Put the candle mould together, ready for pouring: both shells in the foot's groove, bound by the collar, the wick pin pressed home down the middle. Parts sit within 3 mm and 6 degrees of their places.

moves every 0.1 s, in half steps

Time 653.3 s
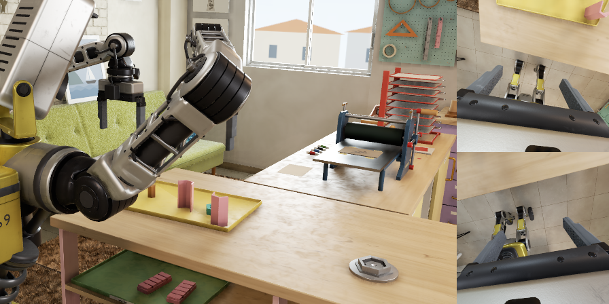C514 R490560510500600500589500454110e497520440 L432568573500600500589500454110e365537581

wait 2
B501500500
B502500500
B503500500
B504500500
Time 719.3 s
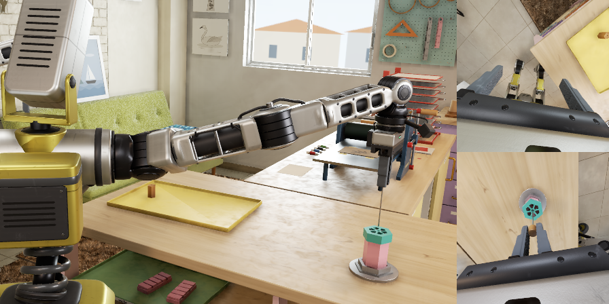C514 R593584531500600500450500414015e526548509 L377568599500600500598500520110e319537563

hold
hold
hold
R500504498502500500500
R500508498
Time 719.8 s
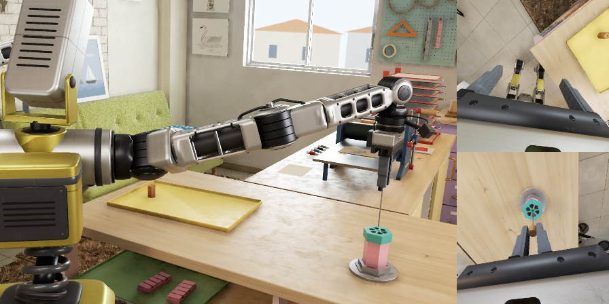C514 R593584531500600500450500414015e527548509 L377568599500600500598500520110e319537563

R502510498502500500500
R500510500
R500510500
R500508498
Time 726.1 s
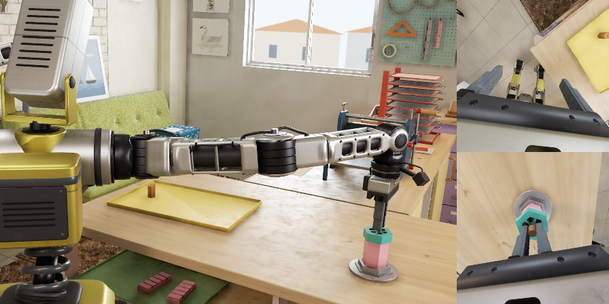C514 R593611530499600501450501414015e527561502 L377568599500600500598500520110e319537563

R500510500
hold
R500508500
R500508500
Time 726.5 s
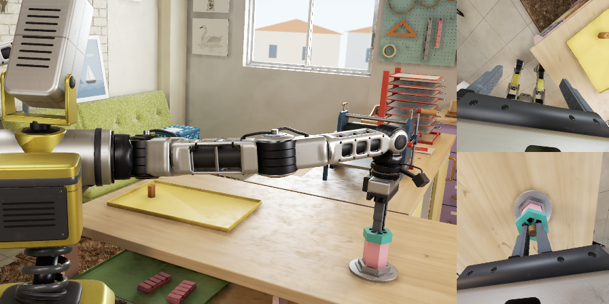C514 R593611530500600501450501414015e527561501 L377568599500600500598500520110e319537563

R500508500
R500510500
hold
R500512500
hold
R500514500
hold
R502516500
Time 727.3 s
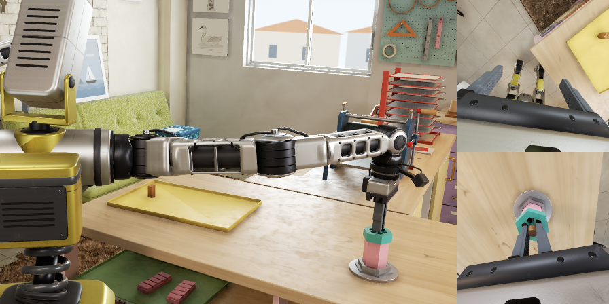C514 R593611530500600501449501414015e527561501 L377568599500600500598500520110e319537563

hold
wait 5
R502514500
R502510500
R502508500
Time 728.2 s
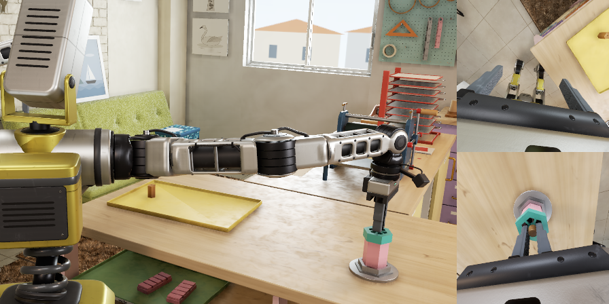C514 R593611530499600501450501414015e527561501 L377568599500600500598500520110e319537563

R500504500
R500502500
R500500500
R500498500
R500496500
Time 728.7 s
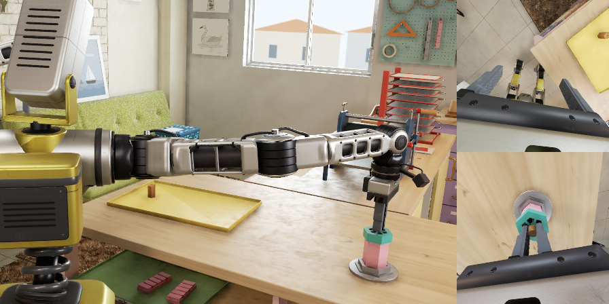C514 R593611530499600501450500414015e527561501 L377568599500600500598500520110e319537563

hold
hold
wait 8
R500498500500500500535
hold
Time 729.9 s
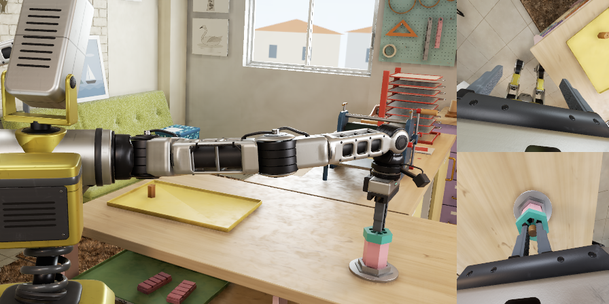C514 R593611530499600501450500414029e527561502 L377568599500600500598500520110e319537563

hold
hold
hold
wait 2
R500494500
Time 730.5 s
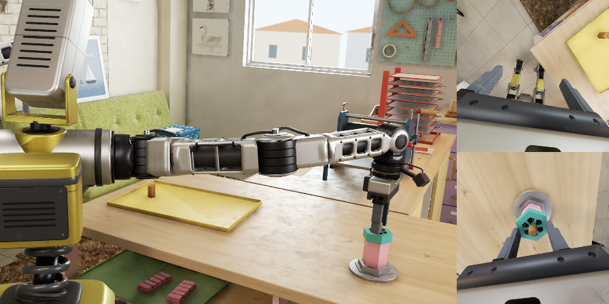C514 R593611530499600501450500414050e527561502 L377568599500600500598500520110e319537563

R500486500
R500478500
R500468500500500500505
R498456502
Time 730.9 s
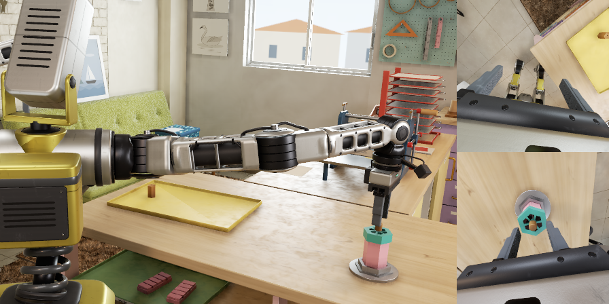C514 R593605530499600501450500414055e527558503 L377568599500600500598500520110e319537563

R496448501500500500517
R486448499
R474454498500500500511
R460462497
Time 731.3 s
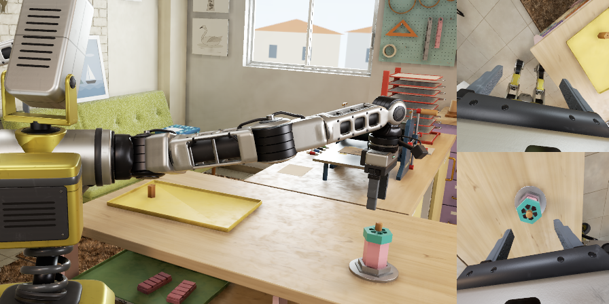C514 R589594530499600501450500414078e526553501 L377568599500600500598500520110e319537563

R451470498500500500512
R447478499e478496452
R447480499500500500511
R449482499
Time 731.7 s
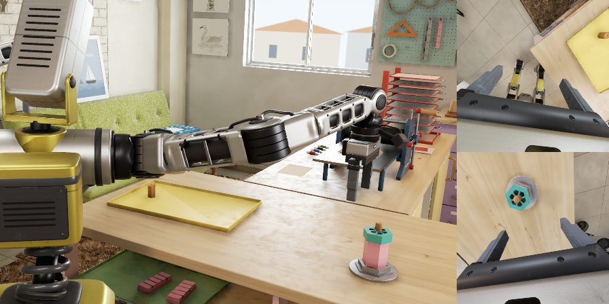C514 R578589530500600501450501414101e521551491 L377568599500600500598500520110e319537563

R447482499500500502507
R455484500
R465488501
R477492501
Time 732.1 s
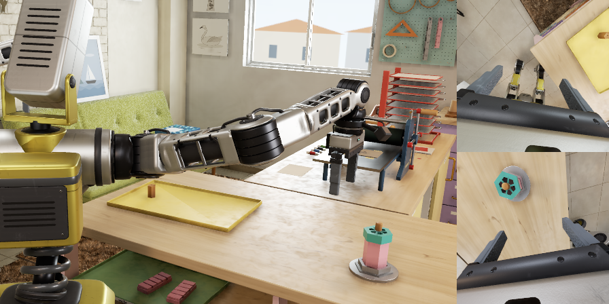C514 R569586530500600500450500414108e516550485 L377568599500600500598500520110e319537563

R485496501
R492498500
hold
hold
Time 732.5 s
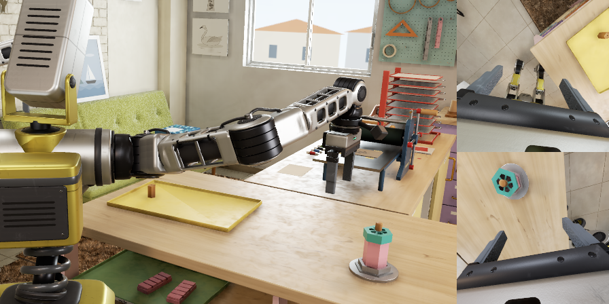C514 R567586530499600500450500414108e515549484 L377568599500600500598500520110e319537563

hold
hold
hold
hold
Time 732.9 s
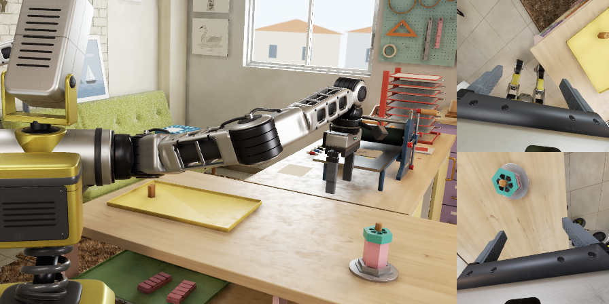C514 R567586530499600500450500414108e515549484 L377568599500600500598500520110e319537563

hold
hold
hold
hold
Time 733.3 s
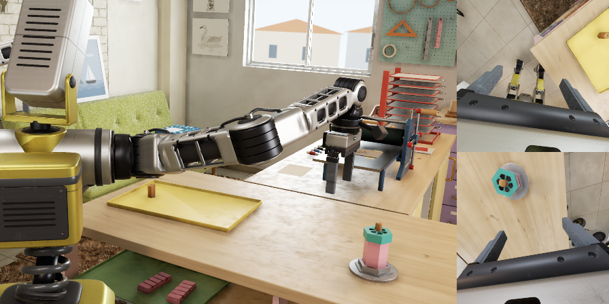C514 R567586530499600500450500414108e515549484 L377568599500600500598500520110e319537563

done
